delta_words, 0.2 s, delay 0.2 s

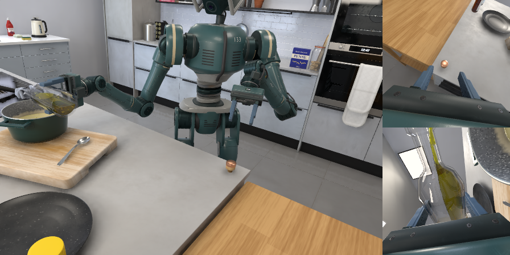R -429 286 765, -40 -1 -91, 2 100 -2, 78. L 198 340 824, -24 71 -66, -94 0 34, 60. Camera 1416, 3 42 91, 100 -7 0

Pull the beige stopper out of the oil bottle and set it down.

R right 1 up 4 tipnear 1 tipright 1 close 10 L right 0 tipaway 0
